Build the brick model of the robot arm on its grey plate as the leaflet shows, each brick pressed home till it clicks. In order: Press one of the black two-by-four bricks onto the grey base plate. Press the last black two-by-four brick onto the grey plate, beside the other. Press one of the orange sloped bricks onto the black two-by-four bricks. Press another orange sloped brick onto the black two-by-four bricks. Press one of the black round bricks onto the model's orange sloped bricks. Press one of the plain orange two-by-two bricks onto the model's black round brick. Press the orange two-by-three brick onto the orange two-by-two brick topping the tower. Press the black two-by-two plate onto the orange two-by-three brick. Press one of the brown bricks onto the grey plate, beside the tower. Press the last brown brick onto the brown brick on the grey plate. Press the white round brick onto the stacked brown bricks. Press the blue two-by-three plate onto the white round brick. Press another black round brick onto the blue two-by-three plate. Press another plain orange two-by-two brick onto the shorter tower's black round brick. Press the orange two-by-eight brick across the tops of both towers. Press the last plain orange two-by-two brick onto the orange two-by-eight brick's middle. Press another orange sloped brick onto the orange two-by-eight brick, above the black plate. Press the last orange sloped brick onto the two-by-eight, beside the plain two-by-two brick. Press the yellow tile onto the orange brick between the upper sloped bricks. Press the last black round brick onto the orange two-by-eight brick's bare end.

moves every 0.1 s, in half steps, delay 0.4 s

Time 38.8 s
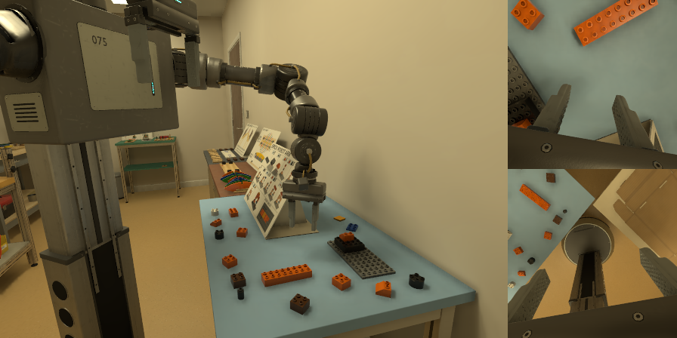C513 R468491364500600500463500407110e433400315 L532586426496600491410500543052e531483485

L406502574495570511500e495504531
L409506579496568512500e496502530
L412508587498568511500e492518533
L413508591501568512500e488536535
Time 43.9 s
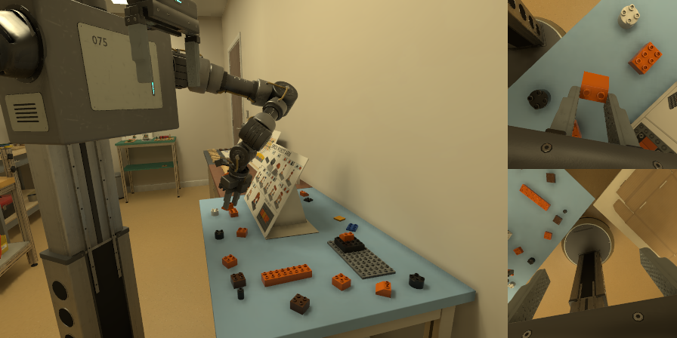C513 R468491365500600500463500407110e432400315 L476588481472593525568500573031e525496507

hold
hold
hold
B500500495
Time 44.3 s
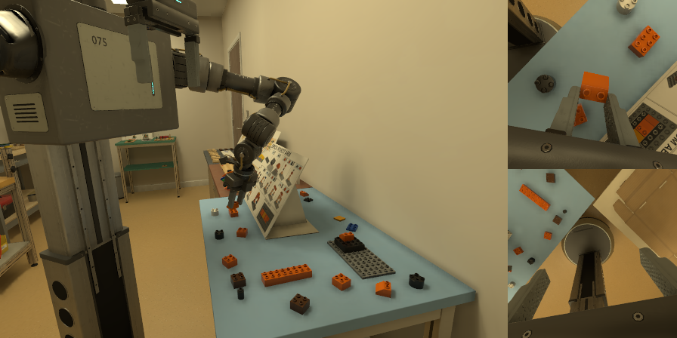C513 R468491364500600500463500407110e432400315 L480586476474593527571500571031e527493502

B500500482
L499500498 B500500463
R498500497 B500500447
B500500438
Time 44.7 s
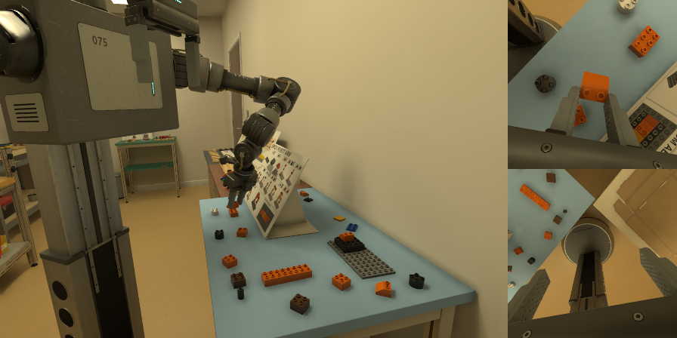C513 R468491365500600500463500407110e432400315 L480586476473593526571500571031e527493502

R495500493 L499498496 B500500438
B500500443
B500500457
B500500475
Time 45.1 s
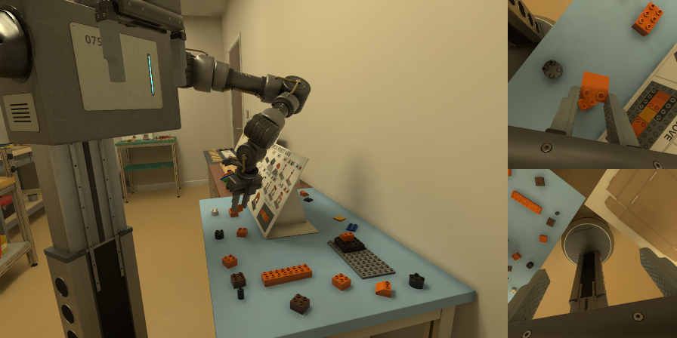C513 R461491357500600500453500412110e422400312 L485586467477593529578500562031e533493490

hold
R505500504 L501502504
R504500502
hold
